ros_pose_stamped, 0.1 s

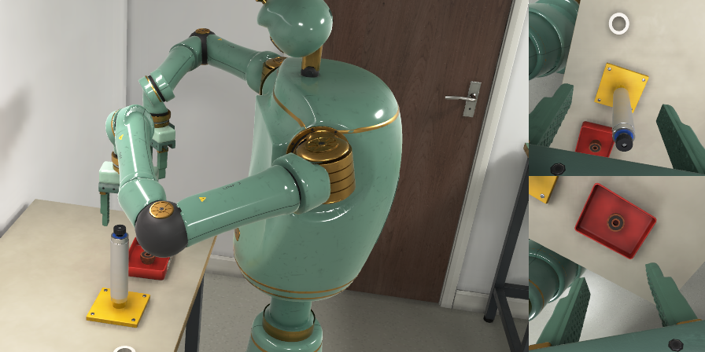R 329 -241 272, 0 0 -100, 50 -87 0, 54. L 382 79 306, 1 0 -100, 99 -15 1, 80. Base. Camera 349 1385 1056, -16 -89 -43, -99 13 9
right_pose: {position: {x: 0.3285, y: -0.2414, z: 0.2724}, orientation: {x: -0.966, y: -0.259, z: 0.001, w: 0.001}}
right_gripper: {position: 0.0541}
left_pose: {position: {x: 0.3824, y: 0.0785, z: 0.3058}, orientation: {x: 0.760, y: 0.650, z: 0.001, w: 0.003}}
left_gripper: {position: 0.0800}
base: {forward: 0.0000, left: 0.0000, turn_left: 0.000}

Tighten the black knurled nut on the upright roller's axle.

right_pose: {position: {x: 0.3288, y: -0.2422, z: 0.2721}, orientation: {x: -0.966, y: -0.259, z: 0.001, w: 0.000}}
left_pose: {position: {x: 0.3799, y: 0.0886, z: 0.3078}, orientation: {x: 0.760, y: 0.650, z: 0.000, w: -0.001}}
base: {forward: -0.0001, left: 0.0000, turn_left: 0.000}
